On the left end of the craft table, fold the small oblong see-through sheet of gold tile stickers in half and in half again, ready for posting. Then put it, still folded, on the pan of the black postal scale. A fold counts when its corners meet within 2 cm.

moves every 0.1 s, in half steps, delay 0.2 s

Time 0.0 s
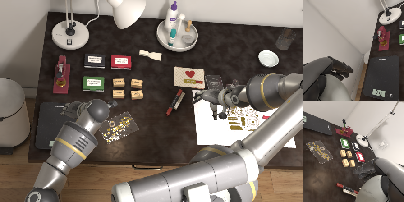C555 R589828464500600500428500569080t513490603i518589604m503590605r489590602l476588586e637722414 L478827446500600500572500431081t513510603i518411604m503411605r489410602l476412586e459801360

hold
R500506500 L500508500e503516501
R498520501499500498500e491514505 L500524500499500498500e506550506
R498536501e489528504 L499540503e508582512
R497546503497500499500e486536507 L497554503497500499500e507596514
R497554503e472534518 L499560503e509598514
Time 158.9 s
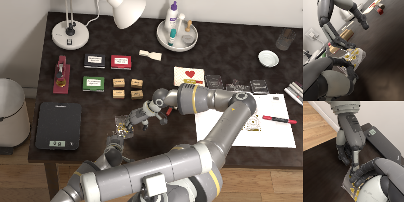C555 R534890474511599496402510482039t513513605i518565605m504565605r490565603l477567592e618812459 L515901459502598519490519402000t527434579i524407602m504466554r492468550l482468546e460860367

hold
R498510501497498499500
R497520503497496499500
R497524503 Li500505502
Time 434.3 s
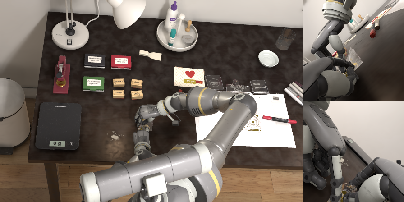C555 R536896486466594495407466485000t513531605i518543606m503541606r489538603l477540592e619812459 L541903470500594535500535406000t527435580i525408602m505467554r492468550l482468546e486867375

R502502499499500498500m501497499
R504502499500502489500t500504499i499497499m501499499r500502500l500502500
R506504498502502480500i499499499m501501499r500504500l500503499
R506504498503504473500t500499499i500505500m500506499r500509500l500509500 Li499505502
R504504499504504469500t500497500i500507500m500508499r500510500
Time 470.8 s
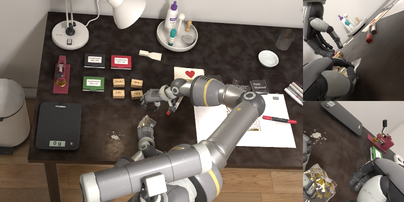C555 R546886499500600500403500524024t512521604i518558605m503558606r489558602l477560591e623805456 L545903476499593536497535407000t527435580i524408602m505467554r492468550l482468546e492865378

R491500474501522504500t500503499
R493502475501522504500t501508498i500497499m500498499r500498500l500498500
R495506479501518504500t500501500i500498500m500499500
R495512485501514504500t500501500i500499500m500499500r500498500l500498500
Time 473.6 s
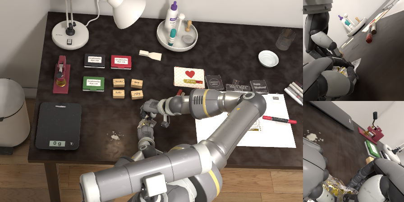C555 R543892492493600504412492546001t513533603i518547604m503548605r490548602l477550592e624804455 L545903476499593536497535407000t527435580i524408602m505467554r492468550l482468546e492865378

Rr500495500
Ri500496500m500496500r500495500l500495500 Li500505502
Rt500505500i500495499m500495500r500495500l500495500
Ri500495499m500495500r500495500l500495500
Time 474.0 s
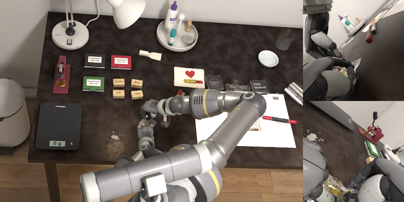C555 R543892492493600504412492546000t513533605i518546606m503545605r489544602l477545592e624804455 L545903476499593536497535407000t527435580i524408602m505467554r492468550l482468546e492865378

Rt500507500i500494499m500494500
Rt500505499i499498500m500498499
Rt500511497i499495499m501496498
Rt501517495i499491497m501493497
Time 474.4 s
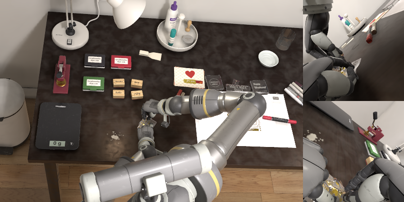C555 R543892492493600504412492546000t513532606i518543606m503542607r489539602l476540592e624804455 L545903476499593536497536407000t527435580i524408602m505467554r492468550l482468546e492865378

Rt501518494
hold
Rt501519494i498491496
Li499504502
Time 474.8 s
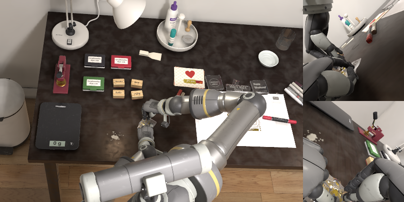C555 R543892492493600504412492546000t513533606i519543606m503542607r489538602l476540592e624804455 L545903476499593536497536407000t527435580i524408602m505467554r492468550l482468546e492865378

R499500503499500498500
R496500506495500491500
R491498510492500484500
R486500509488500479500 Li500504501
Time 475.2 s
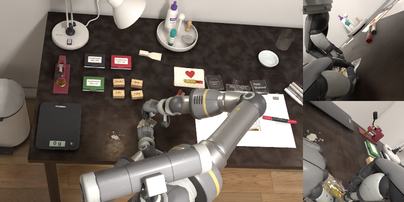C555 R543892492494600504412493546000t512534606i518543606m503541607r489538602l476540592e624805455 L545902475499593536497536407000t527435580i524408602m505467554r492468550l482468546e492865378

R485500512488500477500
R485504512491500480500
R485508512492500484500 Li500505501
R487510511495500491500
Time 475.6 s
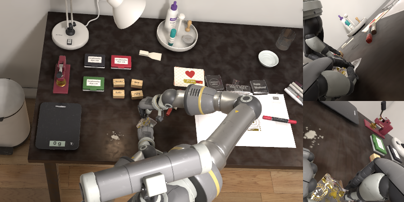C555 R540892494512599494412513546000t512534606i518543606m503541607r489538602l476540592e621815457 L545903476499593536497535407000t527435580i524407602m505467554r492468550l482468546e492865378

R488512508
R491512505504500505500
R495512504507500513500m501494497 Li500506502
hold
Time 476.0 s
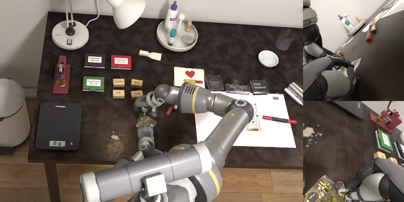C555 R538894496515599492413517546000t512534606i518543606m503541607r489538602l476540592e618821458 L545903476499594535498535406000t527435580i524407601m505467554r492468550l482468546e492865378

R502508499501500504500
hold
hold
R499504504494502489500
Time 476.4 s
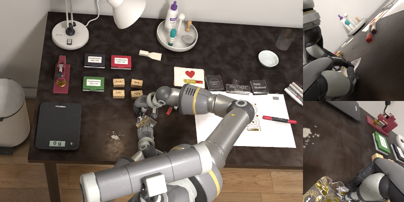C555 R537895497510599495412511546000t512534606i518543606m503541607r489538602l476540592e619820457 L545903476499594535498535406000t527435580i524407601m505467554r492468550l482468546e492865378

R499502509488504479500
R495502510487504475500
R496502512486504473500 Li499507503
R494502513486506473500
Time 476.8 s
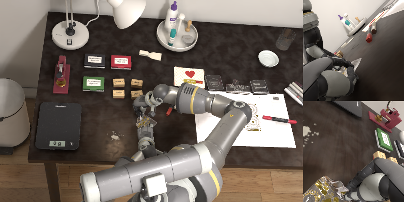C555 R537895498522597488415525547000t512534606i518543606m503541607r489538602l476540592e615826459 L545903476499594535498535406000t527435580i524407601m505467554r492468550l482468546e492865378

R493502511488504477500
R494502508490502484500
R496500506494500489500 Li500507502
R497500503
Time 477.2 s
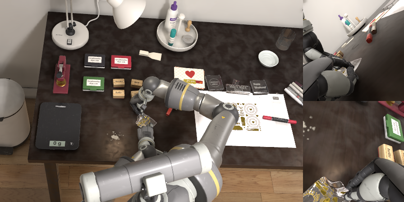C555 R537895499537590478422543546000t512535606i518543606m503541607r489538602l476540592e606833461 L545903476499594535498535407000t527435580i524407602m505467554r492468550l482468546e492865378

hold
R499500503
Li500508502
Li501508502
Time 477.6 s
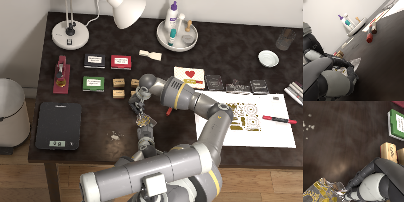C555 R537895500540589477423546545000t512535606i518543606m503541607r489538602l476540592e605834462 L545903476499594535498535407000t527435580i524407602m505467554r492468550l482468546e492865378

R501500502503502503500
R503502501509502514500
R506504500516504526500
R508504497520504531500
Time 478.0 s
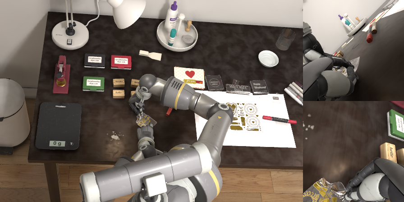C555 R537895500537590478423543547000t512535606i518543606m503541607r489538602l476540592e607833461 L545903476499594535498535407000t527435580i524408602m505467554r492468550l482468546e492865378

R508504497520504531500
R508506497520504531500
R508506497520504531500
R508508497519504529500 Li500507503
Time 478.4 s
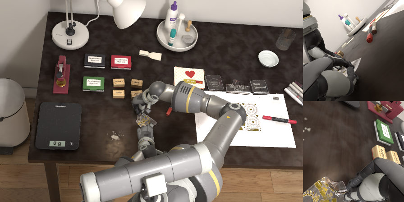C555 R537896500513599493417514554000t512534606i518543606m503542607r489538602l476540592e618824457 L545903476499594535498535407000t527435580i524408602m505467554r492468550l482468546e492865378

R506508498518504528500
R506510498516504526500
R506512498512500521500 Li500507502
R503512497507498513500
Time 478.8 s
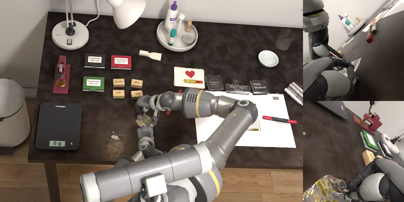C555 R538896499491599507418489557000t512534606i518543606m503542608r489538602l476540592e622816456 L545902475499593536498536407000t527435580i524408602m505467554r492468550l482468546e492865378

hold
hold
hold
R499510504499502498500t502515495i499491497m500493496r500501500
